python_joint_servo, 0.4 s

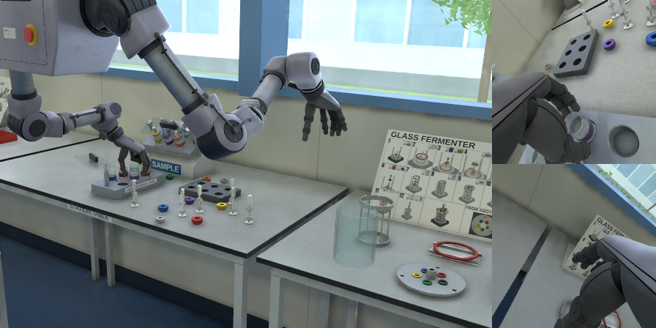R joints 18 28 105 24 -85 11, 551 -419 1104, 0 0 -100, 100 -9 0, 96, tips 15 -12 123, 26 105 124, 5 106 125, -16 106 122, -40 102 103. L joints 4 13 90 41 -69 -49, 468 273 868, -1 -2 -100, -71 71 -1, 45, tips 15 -17 124, 23 -77 125, 5 -77 125, -12 -42 59, -27 -39 54. Torso joints 609. Base. Camera -751 -1150 1425, 77 58 -27, 61 -79 3
right.servo_j([0.320, 0.497, 1.829, 0.420, -1.484, 0.198])
right.gripper.move(0.096)
right.move_thumb(0.015, -0.012, 0.123)
right.move_index(0.026, 0.105, 0.124)
right.move_middle(0.005, 0.106, 0.125)
right.move_ring(-0.016, 0.106, 0.122)
right.move_little(-0.040, 0.102, 0.103)
left.servo_j([0.069, 0.226, 1.573, 0.721, -1.198, -0.854])
left.gripper.move(0.045)
left.move_thumb(0.015, -0.017, 0.124)
left.move_index(0.023, -0.077, 0.125)
left.move_middle(0.005, -0.077, 0.125)
left.move_ring(-0.012, -0.042, 0.059)
left.move_little(-0.027, -0.039, 0.054)
torso.move(0.609)
base.move(0.000, 0.000, 0.000)

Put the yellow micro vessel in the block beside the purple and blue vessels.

left.servo_j([0.067, 0.229, 1.587, 0.720, -1.207, -0.845])
left.move_ring(-0.012, -0.041, 0.065)
left.move_little(-0.027, -0.038, 0.059)
